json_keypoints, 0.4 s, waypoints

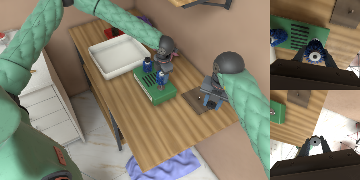R 690 -254 310, 1 0 -100, 30 -95 0, 34. L 767 62 162, 1 0 -100, -27 -96 0, 57. Camera 191 -406 974, 40 48 -78, 74 -67 -4
{"right": {"points": [689.8, -254.4, 430.1, 682.4, -228.6, 310.1, 698.5, -280.0, 310.1]}, "left": {"points": [766.2, 61.9, 282.4, 756.9, 24.9, 162.4, 777.4, 98.6, 162.4]}}

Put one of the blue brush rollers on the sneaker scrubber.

{"right": {"points": [689.8, -254.2, 430.2, 683.8, -233.1, 310.1, 697.1, -275.4, 310.2]}, "left": {"points": [766.0, 61.9, 271.1, 757.0, 27.2, 151.1, 776.3, 96.4, 151.1]}}
